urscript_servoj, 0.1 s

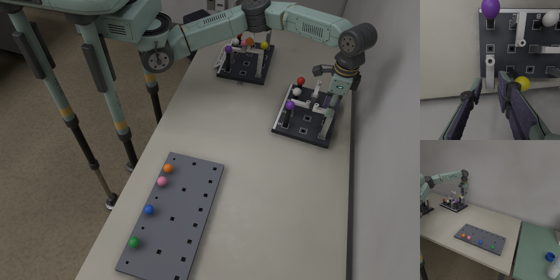R joints -35 103 81 73 79 102 146, 821 -35 157, 0 0 -100, 12 99 0, 28. Torso joints 612. Base. Camera 667 -814 876, -19 60 -78, 96 28 -1
servoj([-0.6026, 1.8039, 1.4097, 1.2783, 1.3862, 1.7859, 2.5462])
rq_move(195)
set_torso([0.612])
set_base([0.000, 0.000, 0.0000])

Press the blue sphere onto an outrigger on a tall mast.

servoj([-0.5994, 1.8373, 1.3856, 1.2963, 1.3545, 1.8128, 2.4689])
set_base([0.000, 0.000, -0.0001])
